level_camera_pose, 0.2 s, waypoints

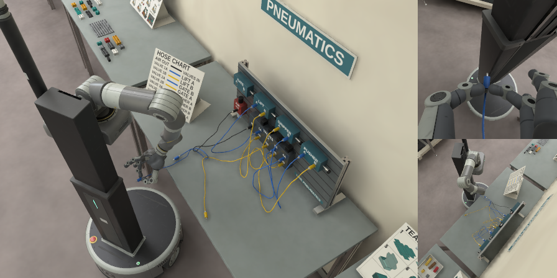R -366 1492 1017, -58 74 -33, -59 -11 80, 6, tips 0 -17 159, 30 94 176, 0 12 161, -30 94 176. Base. Camera 1515, -2 76 64, 100 2 0
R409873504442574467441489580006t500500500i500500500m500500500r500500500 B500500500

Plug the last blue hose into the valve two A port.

R411872502441573467441488580000t500511493m500481488r500499501
